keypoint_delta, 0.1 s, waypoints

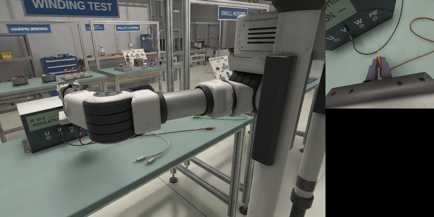R -356 357 722, -16 91 39, 92 -1 40, 12. Base. Camera 442, -2 34 94, 100 5 0

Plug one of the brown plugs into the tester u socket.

R433505486493500489467500488 B500500500
